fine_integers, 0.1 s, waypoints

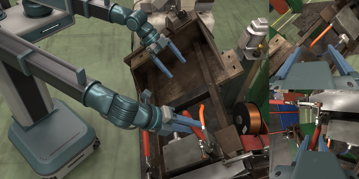R 968 123 1107, 52 69 -50, -39 -33 -86, 27. L 752 339 1072, 74 18 -65, 5 -98 -21, 80. Camera 1115 -289 1696, -47 50 -73, 73 69 1
96802,12347,110715,-19598,7889,-3206,2672,75166,33889,107189,-26706,591,-11902,8000

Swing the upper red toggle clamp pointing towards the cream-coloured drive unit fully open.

97164,12016,110935,-19501,7845,-3459,3876,75241,33829,107125,-26715,588,-11891,8000
